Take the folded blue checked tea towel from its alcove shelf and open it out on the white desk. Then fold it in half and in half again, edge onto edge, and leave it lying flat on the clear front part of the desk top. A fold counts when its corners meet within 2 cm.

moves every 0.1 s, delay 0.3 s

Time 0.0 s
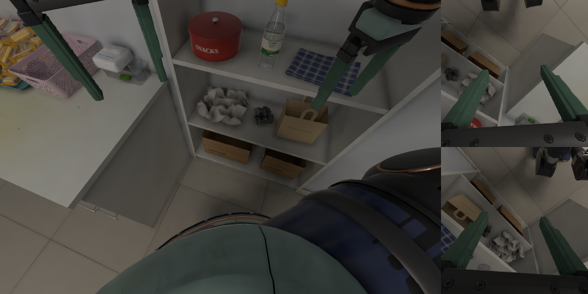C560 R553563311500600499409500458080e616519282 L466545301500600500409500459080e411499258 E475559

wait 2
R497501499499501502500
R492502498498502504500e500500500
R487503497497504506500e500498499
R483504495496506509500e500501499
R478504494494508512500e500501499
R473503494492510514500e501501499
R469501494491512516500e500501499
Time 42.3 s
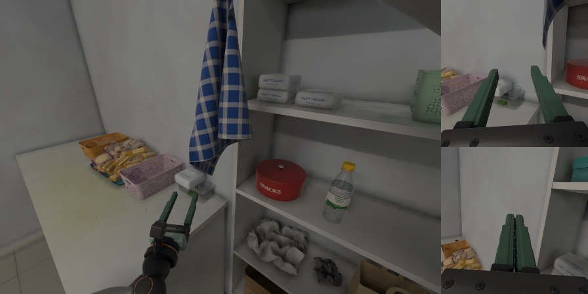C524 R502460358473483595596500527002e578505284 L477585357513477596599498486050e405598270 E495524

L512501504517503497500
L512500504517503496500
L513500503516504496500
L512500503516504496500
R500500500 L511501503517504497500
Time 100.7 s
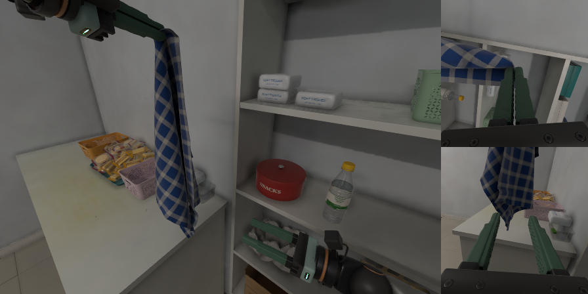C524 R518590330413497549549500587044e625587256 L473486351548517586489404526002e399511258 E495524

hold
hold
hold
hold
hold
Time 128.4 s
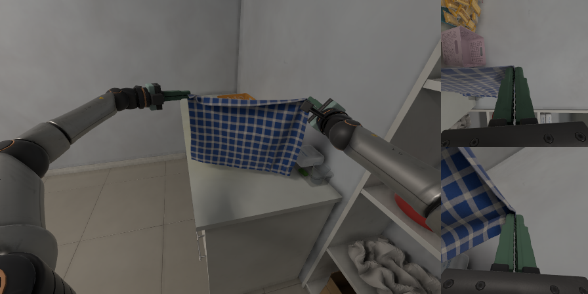C533 R574550400505500600556417497002e578551269 L471550419584508554507400505002e405553318 E532533

hold
hold
hold
R499509495500500499500 L499509495
R498519490500500498500 L498519490
R498525482500500497500 L496525482500502500500
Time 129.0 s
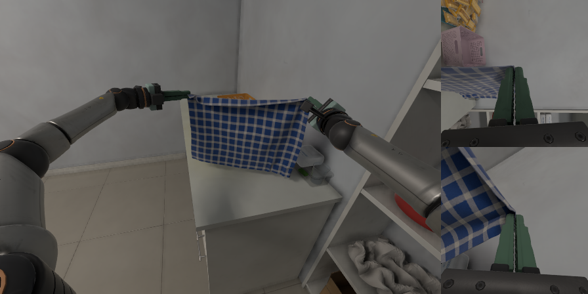C533 R574550400505500600556417497002e578551269 L471550419584508554507400505002e405553318 E532533

R496528475500501496500 L495529475500503500500
R495529472500501495500 L494530471500503500500
R494530472500501495500 L494531471500503500500
R494531473500500495500 L495532472499503500500
R494530474500500496500 L495531473499503500500
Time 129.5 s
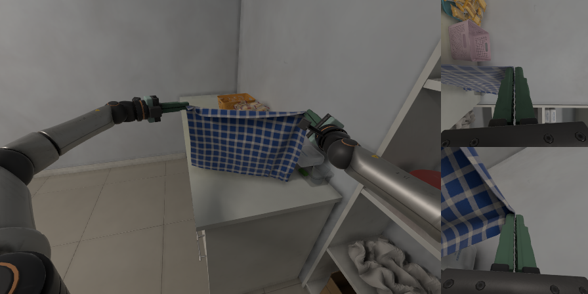C533 R572562390506500600551414497002e591561262 L469562409585508552507400504002e397555309 E532533

R496524479500500497500 L496524478500502500500
R497517486500500497500 L497517485
R499509493 L498509493500501500500
L499503498
hold
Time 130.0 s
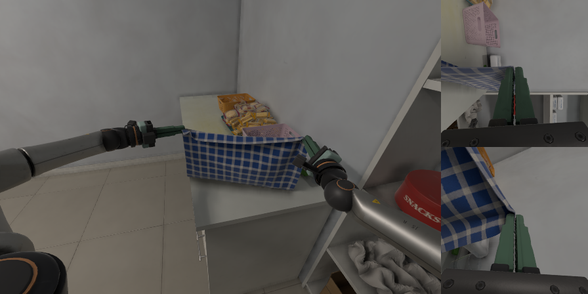C533 R569576377507500600545411497002e598571254 L467577396587508548507400504002e391554302 E532533

hold
hold
hold
hold
hold
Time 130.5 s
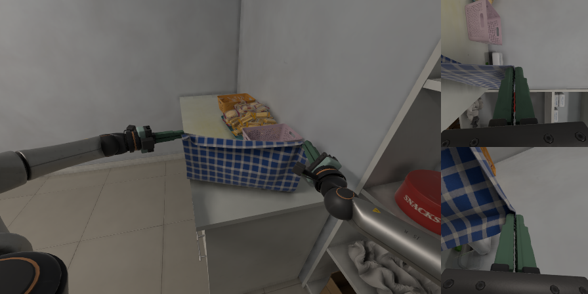C533 R569578376507500600544410497002e599571254 L466578395588508548507400504002e391554302 E532533

hold
hold
hold
hold
hold
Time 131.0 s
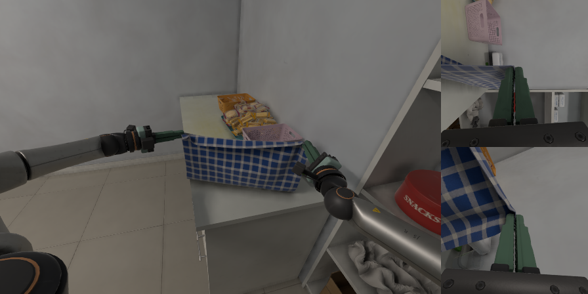C533 R569578376507500600544410497002e599571254 L466578395588508548507400504002e391554302 E532533

R500502499 L500501499
R499508493500500499500 L499508493500501500500
R497515487500501497500 L498516486500502500500
R496522480500501495500 L498523479500502500500
R495527475500501495500 L497528474500503500500
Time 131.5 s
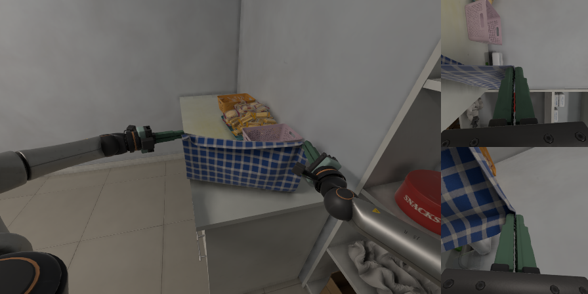C533 R569579375507500600543410497002e599572253 L466580394588509547507400505002e391554302 E532533

R495531472500501494500 L496530471500503500500
R494531473500501494500 L496530471500503500500
R494531474499501495500 L495531471500503501500
R494532474499501495500e502509492 L495531470500503501500e497503495
R494532474500500495500e502516486 L494531470500503500500
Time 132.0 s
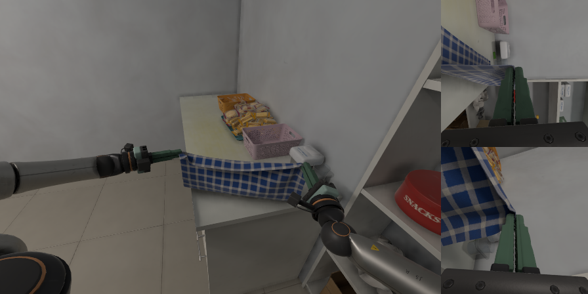C533 R566594361509500600534406497002e603581246 L465594380590508543507400504002e389553298 E532533

R495531475500500495500 L495530470500503499500
R495531475499501495500 L495531470500503500500
R495531476500501496500 L495531470500503501500
R495532477500501496500 L495530470500504501500
R496533478500501496500 L495530470500504500500
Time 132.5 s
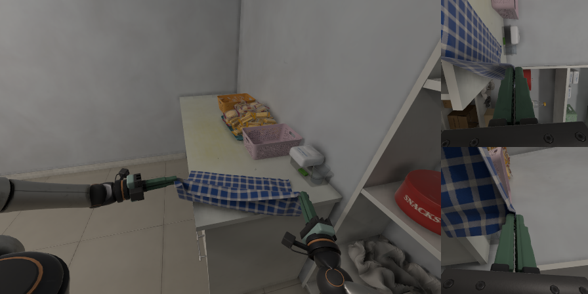C533 R564611347510500600525403498002e604589238 L462611364592508539507400504002e388554297 E532533

R496533478499501496500 L494531471500504500500
R496532479499501496500 L495531472500503500500
R495532480500501495500 L496531472500504500500
R495533481500500495500 L495531473500504500500
R497526485499500496500 L496525479500503500500
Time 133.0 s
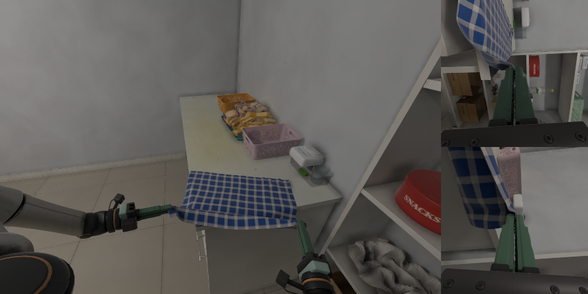C533 R561629335512500599518402498002e601598232 L459628348594508533508400503002e391558302 E532533

R497518489499500497500 L498517486500502500500
R499509495 L499509493
hold
R500500500 L500500500
hold
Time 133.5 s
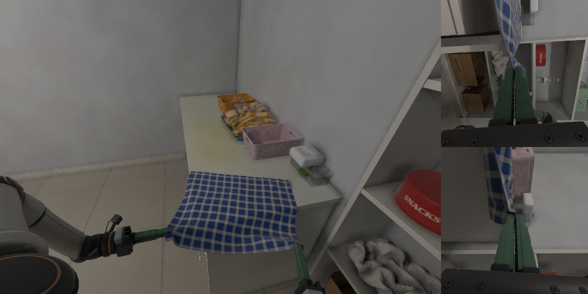C533 R560641328512500599511401499002e598604228 L457640338595508529508400503002e396566307 E532533

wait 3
Le497501496
Re503501502 Le495501494
R500499500e505503502 L499500500e494501494
Re507507500 Le493502494
Re507510499 Le492502492
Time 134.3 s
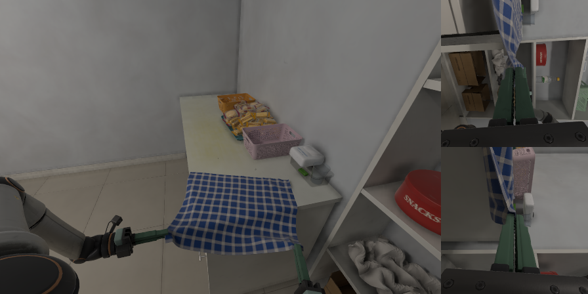C533 R560641328512500599511401499002e598604229 L457639339595508529508400503002e395566305 E532533

R501499500e508511499 Le491503490
Re508511499 L500499500e491504489
Re507512500 Le492505488
Re507512500 Le492506488
R500499501e506512500 L500500500e493506488
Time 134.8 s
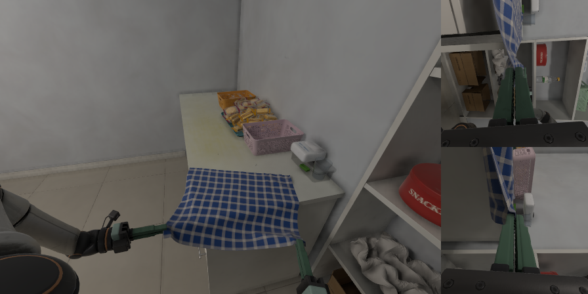C532 R560635327512500599511401499002e602603227 L458634337595508529508400503002e391562299 E532533

Re505510500 Le494506490
Re504508500 Le496505492
R501501500e503507500 Le497504494
Re502505500 L500501500
R500500500
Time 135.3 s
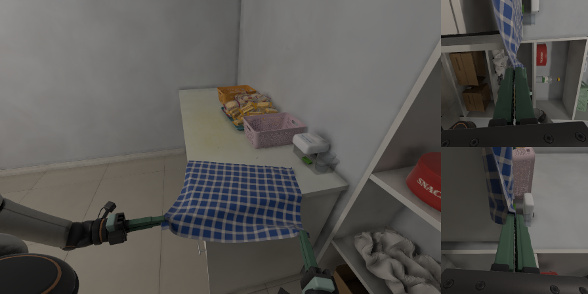C533 R561623324512500599511401499002e606597224 L459622335596508528508400503002e388553291 E532533

hold
hold
hold
hold
hold
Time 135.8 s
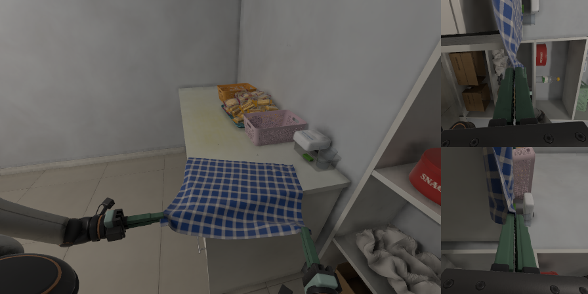C532 R561620324512500599511401499002e606595224 L458618335596508528508400502002e387550290 E532533

L500500500500500500524
hold
hold
hold
hold
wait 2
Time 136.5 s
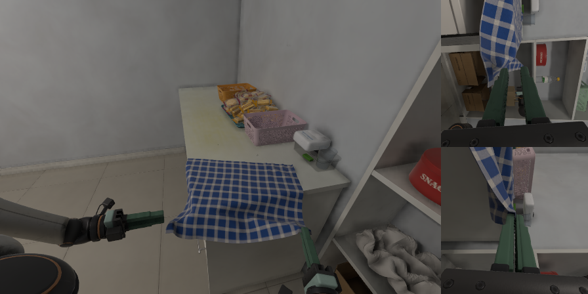C532 R561620324512500599511401499002e606595224 L458618335596508528508400503026e387550290 E532533

hold
hold
hold
hold
hold
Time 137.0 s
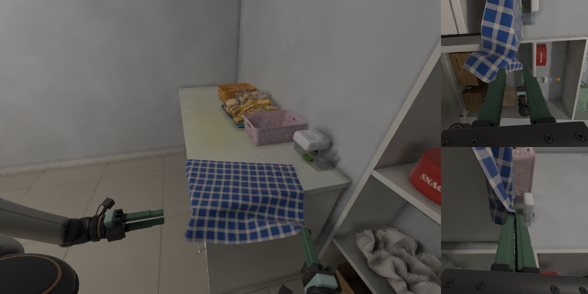C532 R561620324512500599511401499002e606595224 L458618335596508528508400502026e387550290 E532533

hold
hold
L488497499
L478493502500500501538
L484488516504500505500
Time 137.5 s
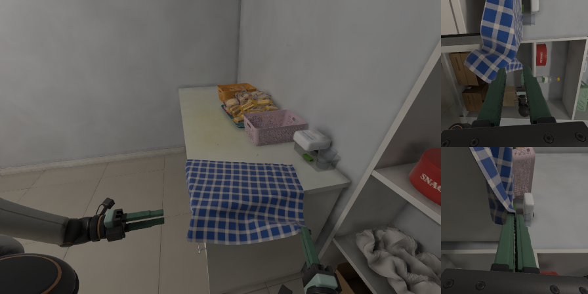C532 R561620324512500599511401499002e606595224 L458618335596508528508400502026e387550290 E532533

R500500500 L498484532508499509500
L507482542509499512500
L512482545510499514500
L516482545511498514500
L519482542511499513500
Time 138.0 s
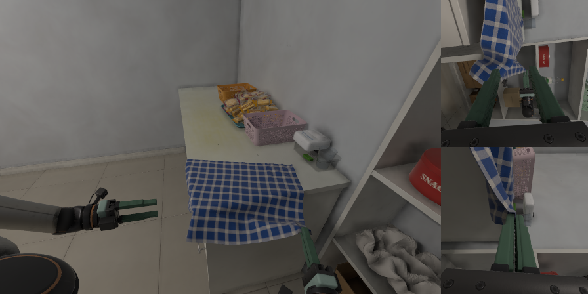C532 R561620324512500599511401499002e606595224 L453612344594516529518402495054e386546287 E532533

L522484536511500513500
L521487528511500512500
L523487523512501512500
L524487519512502512500
L526487517512503512500
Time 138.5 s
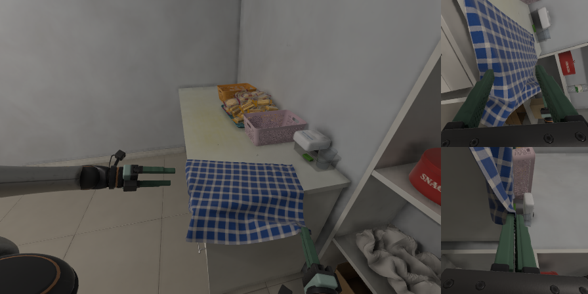C532 R561620324512500599511401499002e606595224 L463603366588533535542413476064e388546290 E532533

L527488516512503512500
L526489515511503512500
L524489514511502511500
L524489513511502510500
L525490513511503510500
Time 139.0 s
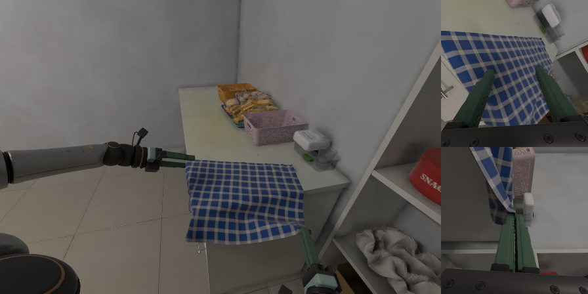C532 R561620324512500599511401499002e606595224 L477596376581544540559432455064e391550297 E532533

L525491512510502511500
L527492512511502512500
L532493510511502512500
L539495509510502513500
L545498505509501513500
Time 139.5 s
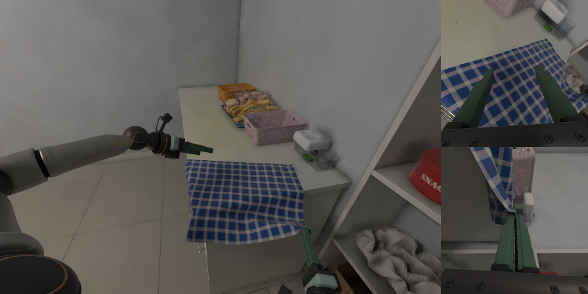C532 R561620324512500599511401499002e606595224 L491591383573551546568456441064e398561306 E532533

L549501501508500512500
L551504498508500512500
L552504497508500512500
L545503497506500511500
L535503497505500508500
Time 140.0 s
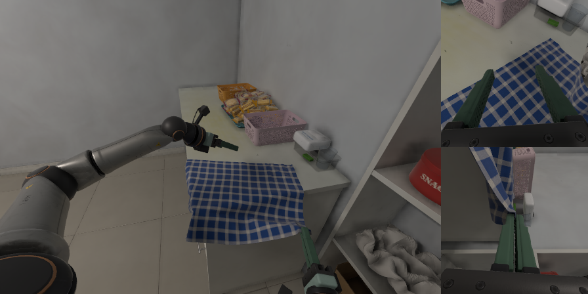C532 R561620324512500599511401499002e606595224 L514589386561558554574483434064e421573321 E532533

L520502498503500505500
L508501499
L502500500501500500500
hold
hold
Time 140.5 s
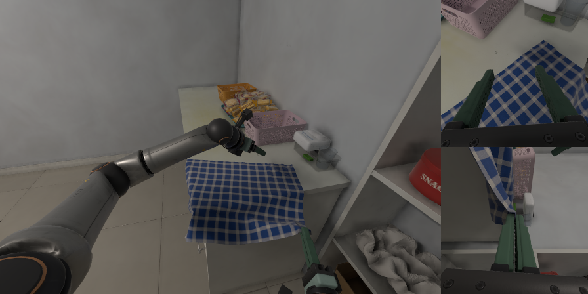C532 R561620324512500599511401499002e606595224 L532591385552562559575500434064e438575326 E532533

L504508499
L508516498500501499500
L513524498501502499500
L517527498501502499500
L519530497501502499500
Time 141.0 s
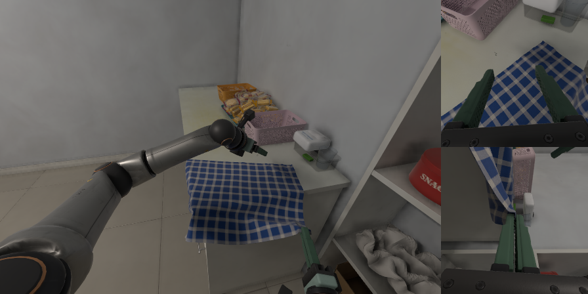C532 R561620324512500599511401499002e606595224 L534593385552561559575500434064e439577326 E532533

L518530497501503499500
L515531497501503499500
L511531498
L506526498
L502518499
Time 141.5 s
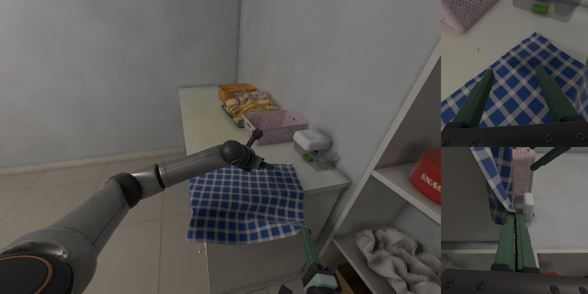C532 R561620324512500599511401499002e606595224 L543609384556559558572500430064e444585324 E532533

L500510500
hold
hold
hold
L499503500
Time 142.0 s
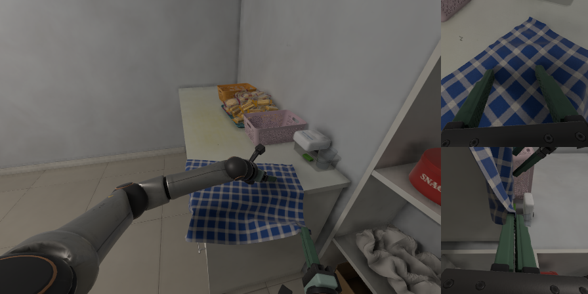C532 R561620324512500599511401499002e606595224 L545619383557559558571500430064e446589322 E532533

L499505500
L499506500
L500500500500500500500
hold
L500501500499500500500
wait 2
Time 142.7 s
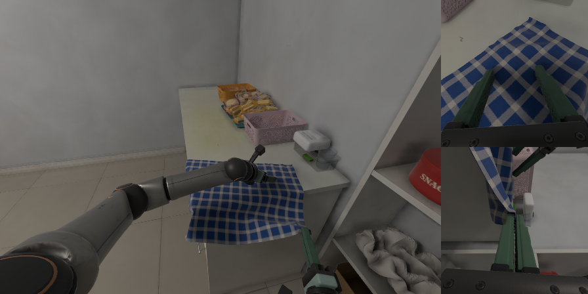C533 R560621329512500599511401499002e606596229 L545619388557558558571501430064e445589327 E532533

hold
R503499505500499500500 L499501505499499500500
R507499512500497500500 L498501510499497501500
R511499518500495499500 L498501516499495501500
R512499521500495499500 L499502520499494500500
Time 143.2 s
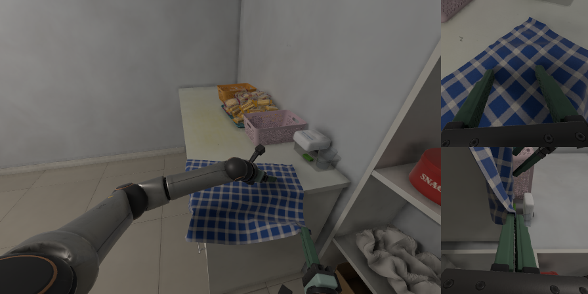C533 R561620330512500599511401499002e606595229 L545619389557558558572500430064e445589327 E532533

R513499523500495500500 L499502522500494500500
R513500523499494500500 L498502521500494500500
R513499524499494500500 L498502521499494500500
R512500524499494500500 L498502522499494500500
R511501524500494500500 L498502521500494500500
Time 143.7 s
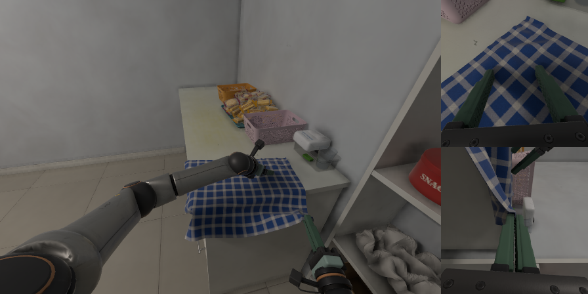C533 R567620341502500600510401499002e608590232 L544619399550559563578500438064e451588328 E532533

R512501524500494500500 L498502521500494500500
R512501524500495500500 L498502521500495500500
R511502524499495500500 L498502521500495500500
R511502524499495500500 L498502521500495500500
R511502523499495500500 L499502520500495500500
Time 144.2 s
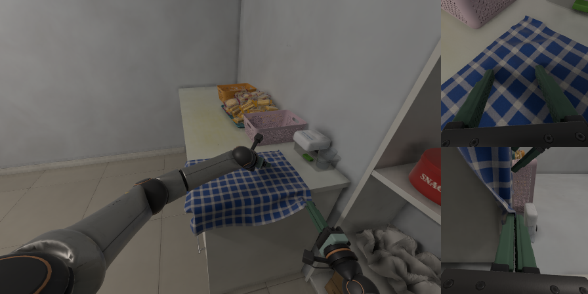C533 R574619355491499600511401500002e606588238 L543619410543559568584500446064e459586329 E532533

R508503518499496500500 L499502516499496500500
R505501513500497500500 L498502510499497500500
R503501507 L499502506
R501500502
hold
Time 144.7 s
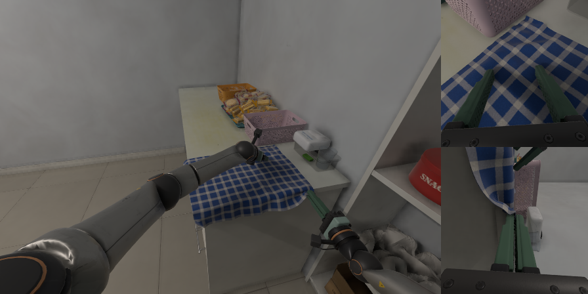C533 R578620365482500598510401502002e601585246 L542619419538559571588500453064e467583329 E532533

hold
hold
hold
hold
hold
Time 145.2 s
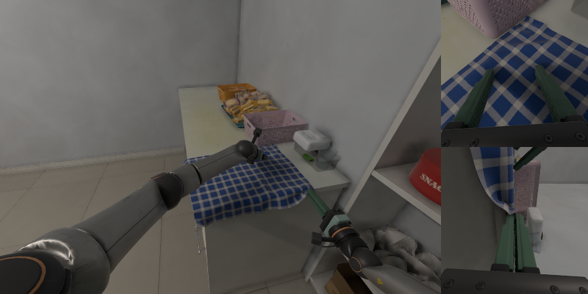C533 R579620366482500598510401502002e601585246 L542619420537559571589500454064e467583329 E532533

hold
hold
hold
hold
hold
hold
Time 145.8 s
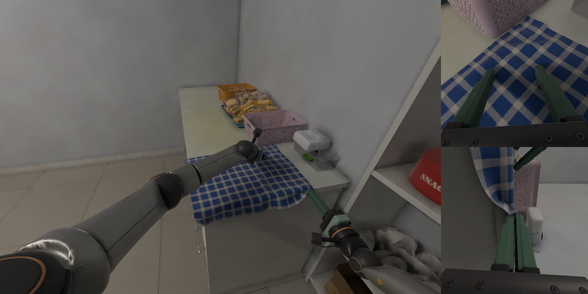C533 R579620366482500598510401502002e601585246 L542619420537559571589500454064e467583329 E532533

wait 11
R500501500500500500522
hold
hold
hold
hold
hold
hold
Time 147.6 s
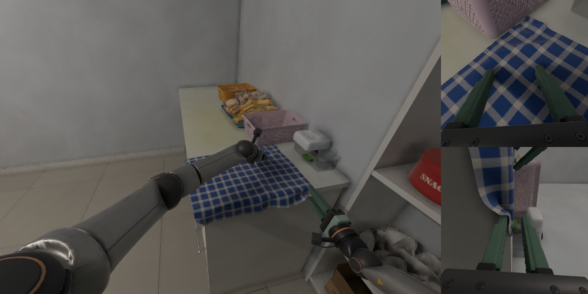C533 R579620366482500598510401502024e601585246 L542619420537559571589500454064e467583329 E532533

hold
R503500488 L500492500
R504499475500500500520 L497483499500500500497
R499500468500499500500 L485478494500499500500
R488501468500497500500 L468482488500498500500
R480501472500496500500e511500483 L456489485500498500497
R476501476501496500500e507500488 L450494482500497500500
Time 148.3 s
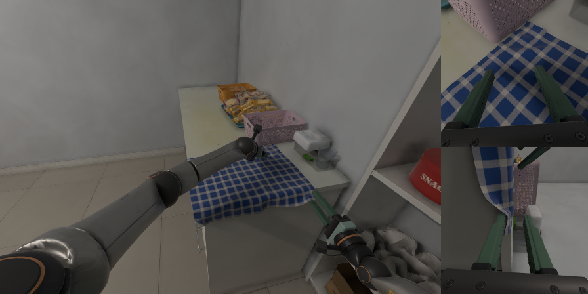C532 R579620352482500598511401502036e607585233 L539613414537560571589500454061e463581325 E532533

R474502479501496500500 L450497481499497499497
R474503479500496500500 L450497481499497499500
R471502479500495500500 L449497481499497500497
R467502481500494500500 L452499483500497500500
R457503483501492500500 L458502485500497500497e459487486
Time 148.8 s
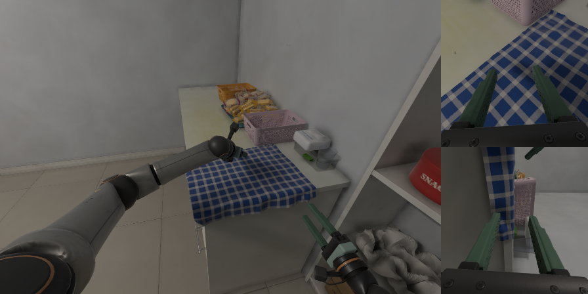C532 R567621338475500597510401503044e611586226 L514609404533559573591500459055e434583323 E532533

R449502484501490500500 L462505486499497500500
R444502484501489500500e490506511 L463506487499497500497
R445503485501489500500 L465506488500497500500
R446503486501489501500 L466507488500496500500
R446503486500489501500 L468507488500496500500
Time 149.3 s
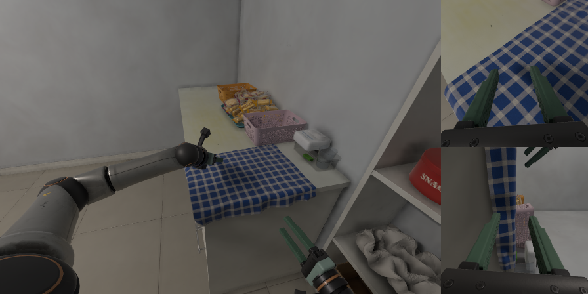C532 R542622328460499592510401503044e608589227 L491610395529559575593500464046e412576314 E532533

R444502489500488500500 L477510492
R445502493500487500500 L489514496
R457502497500489500500e483501520 L497514498499500500497
R470502498500493500500e487499516 L499510499499500501497
R486500499500497500500e494499507 L500505500
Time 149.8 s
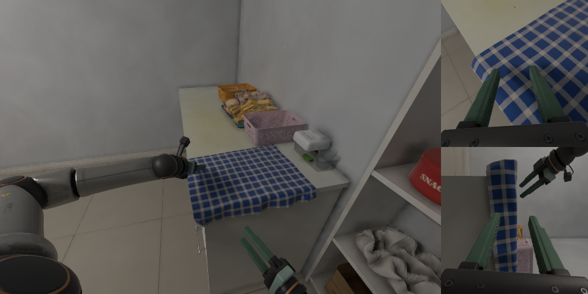C533 R512624327441498581510401504044e599595241 L477615395525559577595500469046e402571313 E532533

hold
R500500500 L500500500500500500497
L500500500500500500497
hold
hold
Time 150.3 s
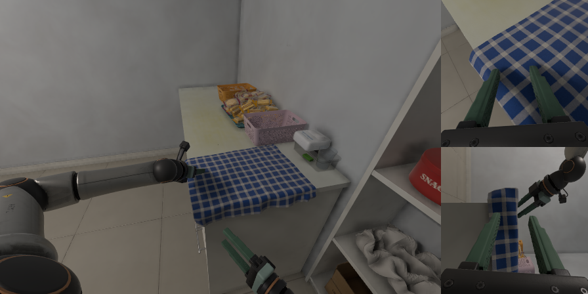C532 R504624322436498577510401505044e595595239 L477618390525560576595500468043e402571308 E532533

hold
L500501500
L500502500
L500503500
L500503500
L500504500
L500500500
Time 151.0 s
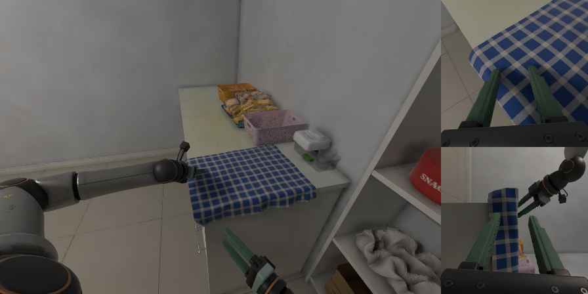C532 R504624322436498577510401505044e595595239 L477618390525560576595500468043e402572308 E532533

hold
hold
hold
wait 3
L499501502501500499500
L498502505
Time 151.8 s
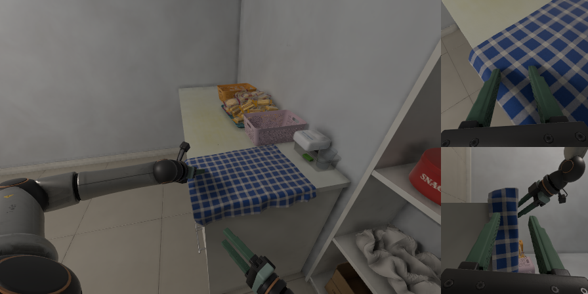C532 R504624322436498577510401505044e595595239 L477618390525560576595500468043e402572308 E532533

L497502508501501499500
L498502510500503499500
L497502511500504500500
L497502511500504500500
L497502508
L497502506499502500500
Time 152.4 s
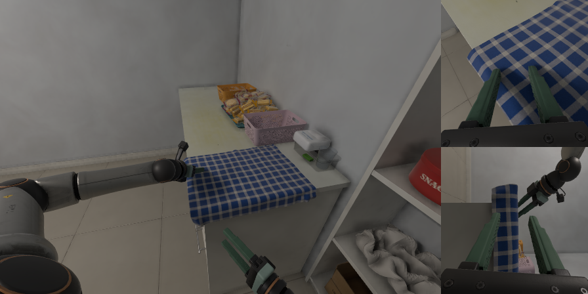C533 R504624327436498577510401505044e595595245 L476619399528558576594500466043e402572313 E532533

L499502503
hold
L500502500500500500500
hold
hold
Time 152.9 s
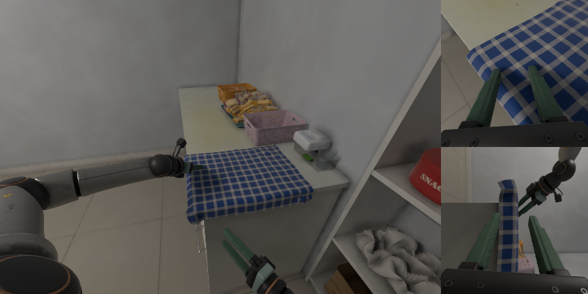C533 R504624327436498577510401505044e595595245 L475619402531558575593500462043e402571313 E532533

hold
hold
hold
hold
hold
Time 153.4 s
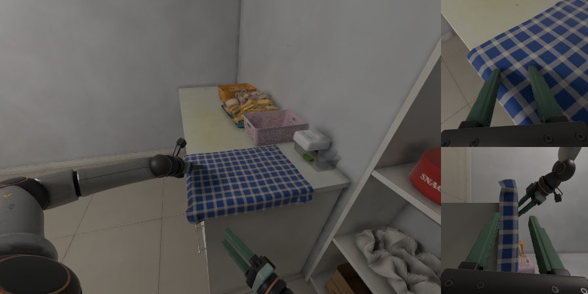C533 R504624327436498577510401505044e595595245 L475619402531558575593500462043e402571313 E532533

hold
hold
hold
hold
hold
